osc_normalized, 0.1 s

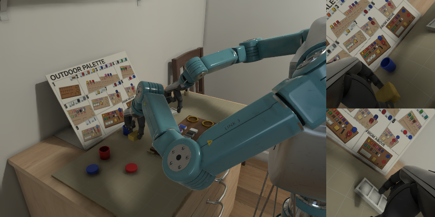R 579 -91 69, -1 0 -100, 97 -22 -1, 35, tips 15 12 124, 15 81 126, 6 44 74. L 585 163 67, -1 -1 -100, -98 21 1, 16, tips 15 -25 124, 15 -68 125, 7 -44 67. Base. Camera 88 742 554, 49 -75 -45, -84 -55 0

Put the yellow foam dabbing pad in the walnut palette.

[0.072, -0.032, -0.033, 0.000, 0.000, 0.000, 0.26, 0.000, 0.000, 0.000, 0.000, 0.000, 0.000, 0.000, 0.000, 0.000, -0.071, -0.060, 0.014, -0.002, 0.002, -0.110, 0.98, 0.000, 0.000, 0.000, 0.000, 0.000, 0.000, 0.000, 0.000, -0.006, 0.000, 0.000, 0.000]
